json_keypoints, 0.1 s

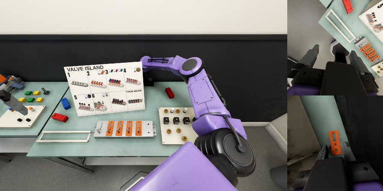R 691 -330 35, 35 40 -85, 75 -67 0, 44. L 514 225 295, 0 0 -100, 0 -100 0, 94. Base. Head -34 49. Camera 115 -44 606, 55 -37 -75, -56 -83 0
{"right": {"points": [648.1, -377.4, 136.2, 666.6, -308.4, 34.5, 714.6, -351.4, 34.5]}, "left": {"points": [513.7, 224.6, 415.1, 513.7, 167.6, 295.1, 513.7, 281.6, 295.1]}, "base": [0.0, 0.0, 0.000], "head": [-0.600, 0.849]}

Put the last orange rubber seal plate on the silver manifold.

{"right": {"points": [648.4, -376.6, 131.9, 667.2, -307.7, 30.2, 715.1, -350.7, 30.3]}, "left": {"points": [513.6, 224.9, 415.3, 513.6, 167.8, 295.3, 513.6, 281.8, 295.2]}, "head": [-0.597, 0.847]}
